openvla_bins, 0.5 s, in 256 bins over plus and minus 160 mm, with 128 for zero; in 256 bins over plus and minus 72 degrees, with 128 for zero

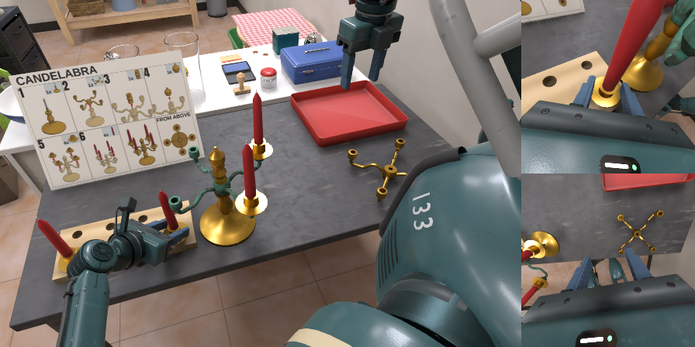R 206 -198 663, 3 70 71, 91 -31 27, 60. L -193 122 714, 39 -12 91, 89 30 -34, 45. Base. Camera 635, -3 -70 -71

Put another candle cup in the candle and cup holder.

128 128 128 128 128 128 139 123 135 119 128 128 128 107 128 128 128
